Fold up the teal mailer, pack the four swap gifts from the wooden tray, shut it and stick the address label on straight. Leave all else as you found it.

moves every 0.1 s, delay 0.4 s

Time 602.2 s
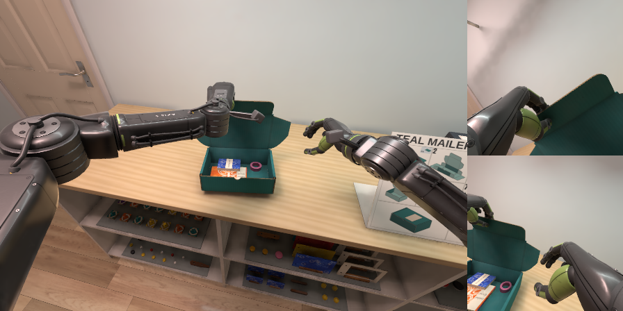C542 R550595367461579547519457588038t515521624i523573625m507574625r490540566l479539560e615590269 L493583405504572569495569428000t515461623i524449624m505449624r490457556l478458551e426554312 E500541

R479522492499499496500 L499500501499500500500i496512494m499516490
R478520493500499497500m500499500 L499500501498500500500
R477520494500499497500t500505500i500498500m500497499r500500499l500501499 L499499502
R478519495500499497500t500499500i501500500m500499500r499500500l500501500 L499499502499499500500
R478517495500498497500t500503500i500498500m500498500e485510504 L499499501499499500500
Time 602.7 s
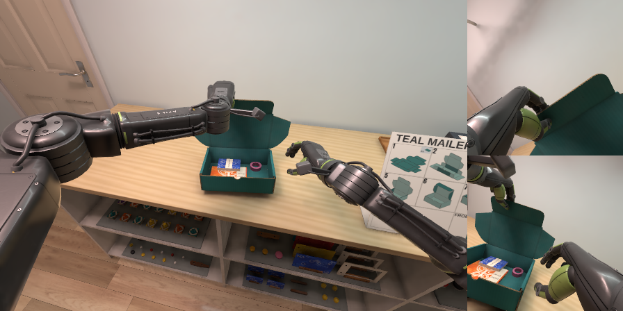C542 R540611363466582545513456589038t515521624i523573625m507574625r490540566l479539560e610599269 L493583406504574567496568426000t515461623i524449624m505449624r490457556l478458551e427554312 E500541

R477516495500498497500t500498500i500499500m500501500r500500501l500500501 L500499501499499500500
R476514495500499497500i499500500
R477513495500499497500i500501500m500501500 L499500500499500500500
R485507497500499498500
L499500500
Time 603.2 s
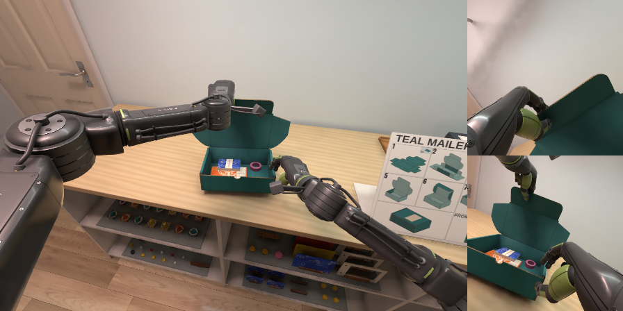C542 R528622360469584544508456589034t515522624i524572625m507571625r490540566l479540560e602608271 L494583407503576565496565424000t515461623i522449624m507449624r490457556l478458551e428553312 E500541

hold
R500499499
hold
hold
R499498504m500501500
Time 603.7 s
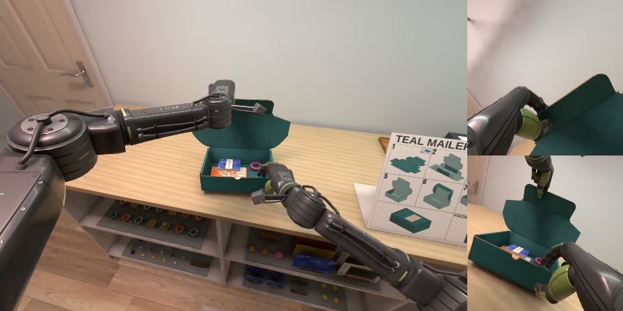C542 R520627359472585544505456590037t515521624i524573625m507573625r490540566l479539560e595613273 L494583407503576564496564424000t514461623i522449624m507449624r490457556l478458551e429553312 E500541

R498498510
R498499512
R497501510
R496506507t500505500i500497500m500497500r500500499l500500499
R497510504t500504500i500496500m500495500r500501500
R497511502t500501500i500499500m500498500r500501500
R496510501t500508499i499495499m500496499r500500499l500500499e497501501
